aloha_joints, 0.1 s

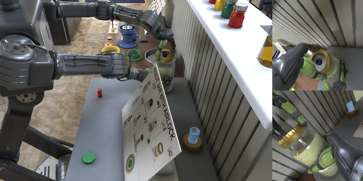R joints 69 -19 -131 53 -165 88 30, 595 89 895, 91 34 -24, 35 -94 0, 96, tips 15 -13 122, 21 110 122, 4 108 125, -12 107 121, -28 102 104. L joints 79 19 -78 82 41 -94 85, 602 89 1007, 0 0 -100, -89 -45 0, 87, tips 16 4 124, 23 -98 125, 6 -98 125, -10 -43 56, -22 -42 51. Torso joints 474. Base. Camera 228 -754 1540, 20 74 -64, 97 -26 0
[1.374, 0.324, -1.369, 1.433, 0.711, -1.643, 1.490, 0.91, 0.016, 0.004, 0.124, 0.023, -0.098, 0.125, 0.006, -0.098, 0.125, -0.010, -0.043, 0.056, -0.022, -0.042, 0.051, 1.199, -0.328, -2.288, 0.932, -2.881, 1.532, 0.530, 1.00, 0.015, -0.013, 0.122, 0.021, 0.110, 0.122, 0.004, 0.108, 0.125, -0.012, 0.107, 0.121, -0.028, 0.102, 0.104, 0.474, 0.000, 0.000, 0.000]

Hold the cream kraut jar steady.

[1.366, 0.374, -1.366, 1.481, 0.729, -1.545, 1.357, 0.76, 0.016, -0.014, 0.126, 0.022, -0.087, 0.127, 0.007, -0.089, 0.125, -0.011, -0.042, 0.056, -0.021, -0.041, 0.051, 1.199, -0.328, -2.287, 0.930, -2.881, 1.530, 0.530, 0.96, 0.011, 0.007, 0.124, 0.020, 0.090, 0.127, 0.004, 0.094, 0.127, -0.012, 0.097, 0.123, -0.028, 0.102, 0.104, 0.474, 0.000, 0.000, 0.000]
